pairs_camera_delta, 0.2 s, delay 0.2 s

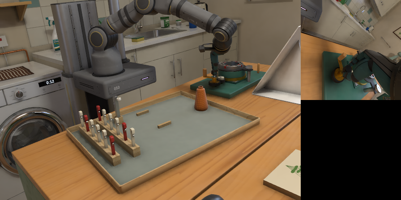R 260 -118 1103, 7 89 45, 6 -45 89, 11, tips 12 23 104, 12 56 105, 6 37 53. Base. Camera 1264, -9 -93 -36

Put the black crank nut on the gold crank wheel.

position x=+1 y=+4 z=+2 grip=-11 thumb thumb_x=+1 thumb_y=+10 thumb_z=-2 index index_x=+1 index_y=-10 index_z=-2 middle middle_x=+0 middle_y=+0 middle_z=+0 | base forward=+0 left=+0 turn_left=+0.0
